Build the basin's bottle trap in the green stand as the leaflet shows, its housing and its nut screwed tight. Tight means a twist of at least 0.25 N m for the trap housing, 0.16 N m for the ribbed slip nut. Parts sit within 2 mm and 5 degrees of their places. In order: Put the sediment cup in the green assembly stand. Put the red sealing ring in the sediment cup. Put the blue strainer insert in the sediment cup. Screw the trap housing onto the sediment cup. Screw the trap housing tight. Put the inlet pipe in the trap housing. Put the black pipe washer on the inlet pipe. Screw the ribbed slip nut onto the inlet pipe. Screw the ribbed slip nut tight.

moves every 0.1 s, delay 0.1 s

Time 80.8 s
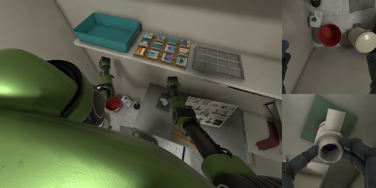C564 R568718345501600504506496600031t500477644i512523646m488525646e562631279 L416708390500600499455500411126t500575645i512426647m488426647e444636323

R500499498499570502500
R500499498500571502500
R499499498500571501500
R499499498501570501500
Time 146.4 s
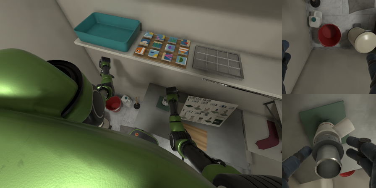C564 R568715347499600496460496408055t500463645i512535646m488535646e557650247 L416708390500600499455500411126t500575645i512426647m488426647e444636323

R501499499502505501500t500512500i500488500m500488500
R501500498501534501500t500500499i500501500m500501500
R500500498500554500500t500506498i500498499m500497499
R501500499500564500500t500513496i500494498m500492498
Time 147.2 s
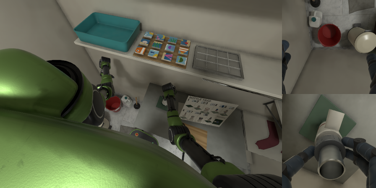C564 R569716347496600500401496490042t500470644i512529646m488530646e555645259 L416708390500600499455500411126t500575645i512426647m488426647e444636323

R501499498499570499500
R501499497499570499500
R501498497499570500500
R501499497499570500500
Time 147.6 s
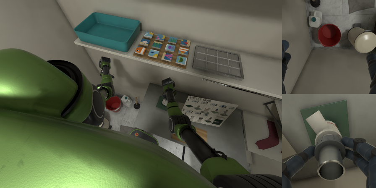C564 R569716347498600503419496559042t500470644i512529646m488530646e556639270 L416708390500600499455500411126t500575645i512426647m488426647e444636323

R501499497498570500500
R501499497498570501500
R500499497499570501500
R500499497499570501500
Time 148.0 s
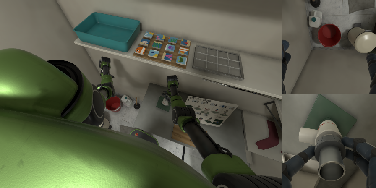C564 R569716347501600504488496599042t500471644i512529646m488530646e560631280 L416708390500600499455500411126t500575645i512426647m488426647e444636323

R500499497499570501500
R499499497500570502500
R499499498500570502500
R499499498500570502500
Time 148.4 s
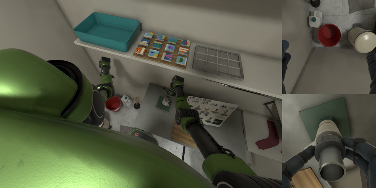C564 R569716346503600502565496576042t500471644i512528646m488530646e565632278 L416708390500600499455499411126t500575645i512426647m488426647e444636322

R499499498500570502500
R499499498501570501500
R499499499501570501500
R500500499502570501500
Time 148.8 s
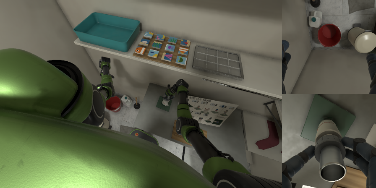C564 R568716346504600499600496503042t500471644i512528646m488530646e566641266 L415708390500600499455499411126t500575645i512426647m488426647e444636323

R500500500502570501500
R500500500502570501500
R500500500502570500500
R500500499502568500500
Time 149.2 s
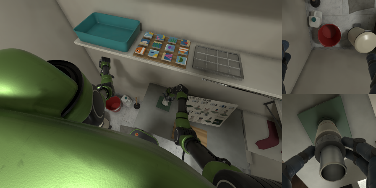C564 R569716347502600496562496421042t500471644i512528646m488530646e562649250 L415708390500600499455500411126t500575645i512426647m488426647e444636323

R500499500502557500500
R500499500502536500500
hold
hold
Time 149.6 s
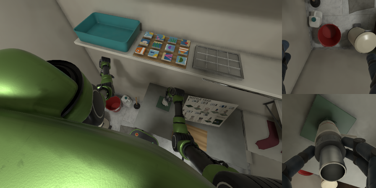C564 R568716347500600497517497401042t500471644i512528646m488530646e560650246 L416708390500600499455500411126t500575645i512426647m488426647e444636323

hold
hold
Rt500511498i500491498m500488497
R500499499500496500500t500504499i500497499m500495499
R500499498500478500500t500499500i500501500m500501500
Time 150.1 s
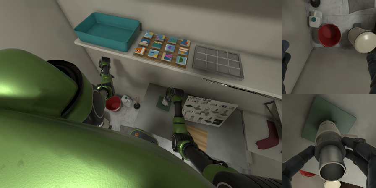C564 R568716347500600497515497401042t500470644i512528646m488530646e559651245 L416708390500600499455500411126t500575645i512426647m488426647e444636323

R500499498500458500500t500498500i500502500m500502500
R500499498500442500500t500498500i500503500m500504500
R500500499501435501500t500497500i500504500m500504500
R500499499501432501500t500494500i500507500m500506500
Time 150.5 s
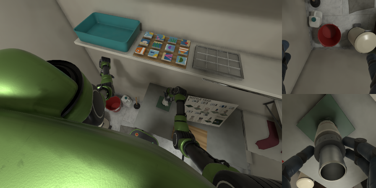C564 R568716347503600497560496420047t500467645i512531646m488533646e561650249 L416708390500600499455500411126t500575645i512426647m488426647e444636323

R500499499501431501500t500493500m500504500
R500498499500430501500t500495501
R500498498499430501500t500498501
R500498498499430501500
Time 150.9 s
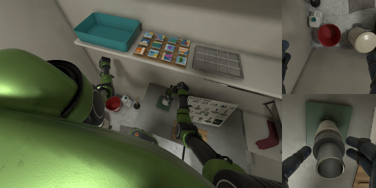C564 R568716347504600500599496490059t500461645i512537646m488537646e565644259 L415708390500600499455500411126t500575645i512426647m488426647e444636323

R500498497499431501500
R501498498499431500500i500501501
R501498497499431500500
R501498497499430500500
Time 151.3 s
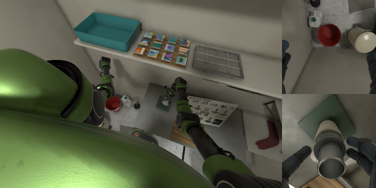C564 R568716347502600503568496574060t500461645i512538647m488537646e565634276 L415708390500600499455499411126t500575645i512426647m488426647e444636323

R501498497499430500500
R501498498499430499500
R501499498499431499500
R502499498500431499500
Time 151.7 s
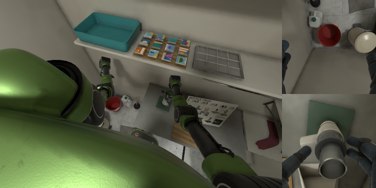C564 R568716346499600503491497600060t500461645i512538647m488537646e561630280 L416708390500600499455499411126t500575645i512426647m488426647e444636323

R502499498500430499500
R501499498500430499500
R501499499501430498500
R501499499501430499500
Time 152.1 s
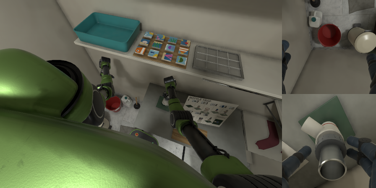C564 R569716346497600501421496561060t500461645i512538647m488537646e556637272 L416708390500600499455499411126t500575645i512426647m488426647e444636323

R501499499501430499500
R502499500501430499500
R501499500501430499500
R501499500502430499500
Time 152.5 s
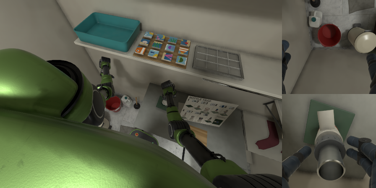C564 R569716347496600499400496493060t500461645i512538647m488537646e555643262 L416708390500600499455500411126t500575645i512426647m488426647e444636323

R500499499502431500500
R500499499502432500500
R500499500502435500500t500501500i500499500m500499500
R501498501503449500500t500509500i500491500m500491500
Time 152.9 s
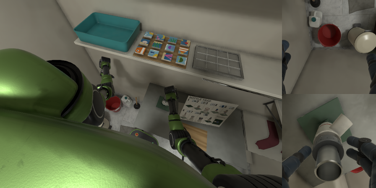C564 R568716347498600496438496422060t500461645i512538647m488537646e556649250 L416708390500600499455500411126t500575645i512426647m488426647e444636323

Rt500512500i500488500m500488500
R501499500502502501500t500512500i500488500m500488500
R500500498501531501500t500501500i500500499m500501500
R500500498500552500500t500506498i500498499m500496499
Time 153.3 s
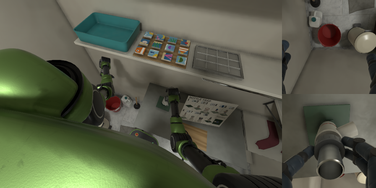C564 R569716347499600497460497408044t500468646i512529647m488530647e557651246 L415708390500600499455500411126t500575645i512426647m488426647e444636323

R501500498500563500500t500513495i500493497m500491497
R501500499500568499500t500515495i500490497m500489497
R502499499500569499500t500516496i500487497m500485497
R502499499500570499500m500485497
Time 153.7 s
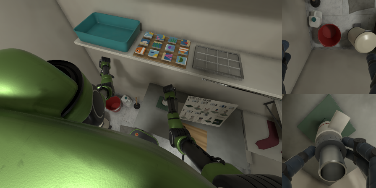C564 R569716347496600499409496458042t500471644i512529646m488530646e556648253 L416708390500600499455500411126t500575645i512426647m488426647e444636323

R502499498500570499500
R501499498499570499500
R501498498499570499500
R501498498499570499500
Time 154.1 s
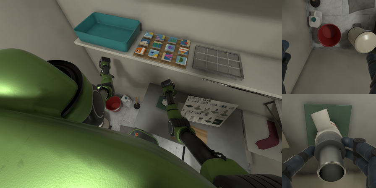C564 R569716347497600502408496539042t500470645i512528646m488530646e555641266 L416708390500600499455500411126t500575645i512426647m488426647e444636323

R501499497499570500500
R500499497498569501500
R500499497498569501500
R500499497499570501500
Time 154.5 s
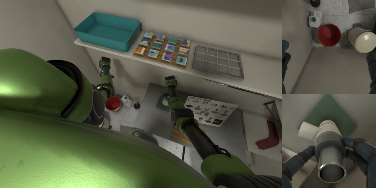C564 R569716347500600504466496594042t500470645i512528646m488530646e558633278 L416708390500600499455500411126t500575645i512426647m488426647e444636323

R500499496499570501500
R500499497500570501500
R499499497500570502500
R499499498500570502500
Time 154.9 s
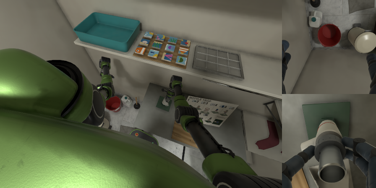C564 R569716346503600503546496589042t500470645i512528646m488530646e564630280 L416708390500600499455499411126t500575645i512426647m488426647e444636322

R499499498500570502500
R499499499500570502500
R499499499501570501500
R499500499501570501500
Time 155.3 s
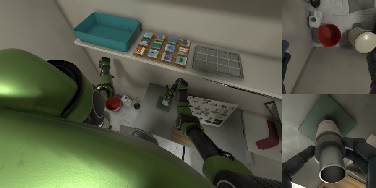C564 R568716347504600500597496526042t500470645i512528646m488530646e566638270 L415708390500600499455499411126t500575645i512426647m488426647e444636323

R499500499502570501500
R500500499502571501500
R500499500502571501500
R500499500502569500500
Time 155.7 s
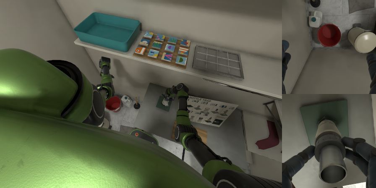C564 R568717347503600497584496446042t500470645i512528646m488530647e564646256 L415708390500600499455500411126t500575645i512426647m488426647e444636323

R500500500502567500500
R500499500502558500500
R500499500502539500500
R500499500502519499500
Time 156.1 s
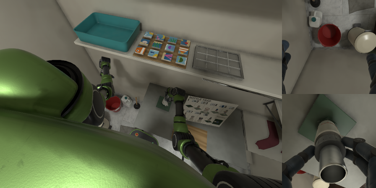C564 R568717347500600497520497402042t500470645i512528646m488530647e560650246 L416708390500600499455500411126t500575645i512426647m488426647e444636323

hold
Ri500489498m500485496
hold
Rt500514496i500490498m500487496
Rt500506499i500496499m500494499
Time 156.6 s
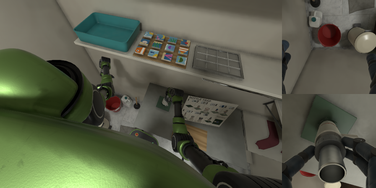C564 R568717347500600497515497401042t500470645i512528646m488530646e559651245 L416708390500600499455500411126t500575645i512426647m488426647e444636323

R500499499500498500500t500499500i500501500m500501500
R500499499500484500500t500498500i500502500m500502500
R500499498500464500500t500497500i500503500m500503500
R501500498500446500500t500497500i500504500m500504500
R501500498500436501500t500494500i500507500m500506500
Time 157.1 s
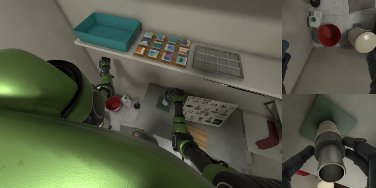C564 R568717347501600497531497405047t500467645i512530646m488532646e560650247 L416708390500600499455500411126t500575645i512426647m488426647e444636323

R500499499500432501500t500494500
R500498499500431502500
R499498499500431502500t500498500
R500498498500430501500
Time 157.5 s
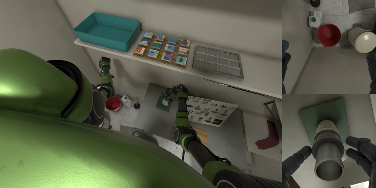C564 R568717347504600498589496454058t500461645i512537646m488537646e564646256 L415708390500600499455500411126t500575645i512426647m488426647e444636323

R500498498500430501500
R500498497499430501500
R501498497499431501500
R501498497499431500500
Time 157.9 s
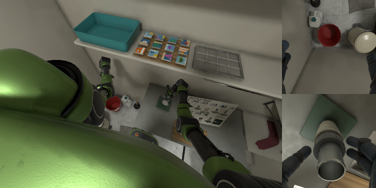C564 R568717347503600502590497544059t500461645i512537646m488537646e566636273 L415708390500600499455500411126t500575645i512426647m488426647e444636323

R501499497499431500500
R501499497499430499500
R501498497499443499500t500508500i500492500m500492500
R500498497499465499500t500512500i500488500m500488500
